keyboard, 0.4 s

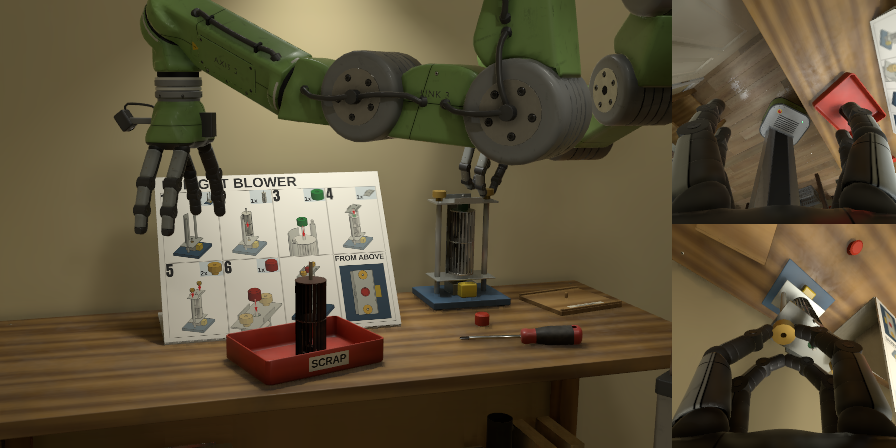R 287 219 1640, -11 99 9, -62 0 -78, 19, tips 19 -18 146, 18 18 146, -18 6 142, -18 -4 141. L -200 182 1074, 0 100 0, 30 0 96, 126, tips 18 74 147, 18 -74 147, -18 -74 147, -18 74 147. Base. Camera 1298, 0 18 98, 100 0 0

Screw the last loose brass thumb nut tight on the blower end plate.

R> d13 w6 e48 x15
